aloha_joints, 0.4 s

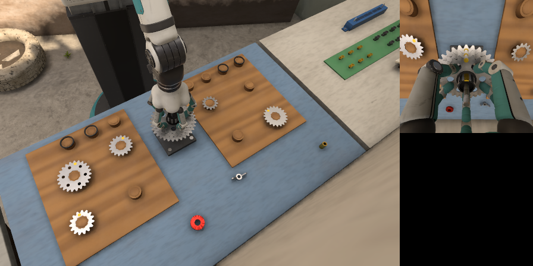R joints -13 38 111 0 30 -38, 545 109 123, 2 1 -100, 64 77 1, 57, tips 0 -36 147, 34 -11 146, 21 30 146, -21 29 147, -34 -11 146. Torso joints 805. Base. Camera 942 21 770, -43 20 -88, 33 94 5
[-0.218, 0.657, 1.935, 0.005, 0.531, -0.662, 0.36, 0.000, -0.036, 0.147, 0.034, -0.011, 0.146, 0.021, 0.030, 0.146, -0.021, 0.029, 0.147, -0.034, -0.011, 0.146, 0.805, 0.000, 0.000, 0.000]

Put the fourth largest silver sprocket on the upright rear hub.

[-0.218, 0.636, 1.932, 0.007, 0.565, -0.664, 0.43, 0.000, -0.043, 0.147, 0.041, -0.014, 0.147, 0.026, 0.035, 0.146, -0.026, 0.035, 0.147, -0.041, -0.013, 0.146, 0.805, 0.000, 0.000, 0.000]
